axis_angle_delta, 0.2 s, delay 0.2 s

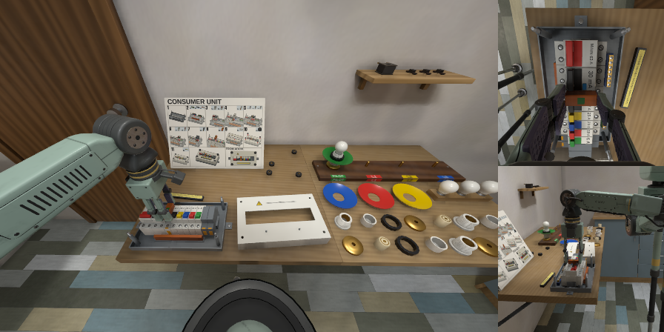R 517 240 103, 0 0 -100, 100 -1 0, 44. Base. Head 0 42. Camera 240 0 516, 74 0 -67, 0 -100 0

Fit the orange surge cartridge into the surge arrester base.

position: -0.1 -0.1 -0.2; gripper: 3.5
base: 0.0 0.0 0.0
